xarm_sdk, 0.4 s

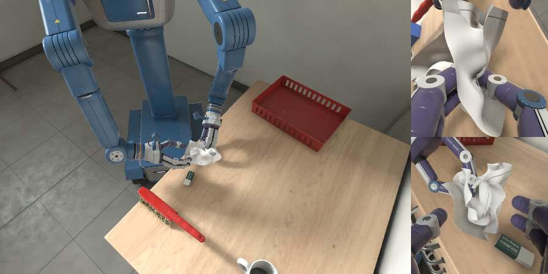R 514 123 76, -5 94 -35, 97 13 23, 72, tips 0 -46 146, 12 44 147, -12 44 147. L 487 204 47, 78 -34 -53, -63 -38 -68, 0, tips 0 6 146, 12 -5 148, -12 -4 146. Camera 997 153 799, -60 6 -80, 13 99 -2
right.set_servo_cartesian([514.4, 123.4, 76.5, 147.1, -65.5, 128.2])
right.set_gripper_position(489)
right.move_thumb(0.0, -45.7, 145.7)
right.move_index(11.5, 43.8, 146.8)
right.move_middle(-11.5, 44.1, 147.0)
left.set_servo_cartesian([486.7, 203.8, 46.7, -127.8, -30.4, -92.1])
left.set_gripper_position(0)
left.move_thumb(0.0, 6.2, 146.0)
left.move_index(11.5, -4.5, 148.2)
left.move_middle(-11.5, -4.4, 145.8)

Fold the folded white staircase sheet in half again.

right.set_servo_cartesian([510.1, 147.8, 63.8, 150.2, -66.4, 124.1])
right.set_gripper_position(498)
right.move_thumb(0.0, -46.3, 145.7)
right.move_index(11.5, 44.6, 146.8)
right.move_middle(-11.5, 44.9, 146.9)
left.set_servo_cartesian([486.6, 204.0, 46.7, -127.7, -30.4, -92.1])
left.move_thumb(0.0, -14.7, 134.2)
left.move_index(11.5, 14.5, 138.3)
left.move_middle(-11.5, 9.7, 138.8)
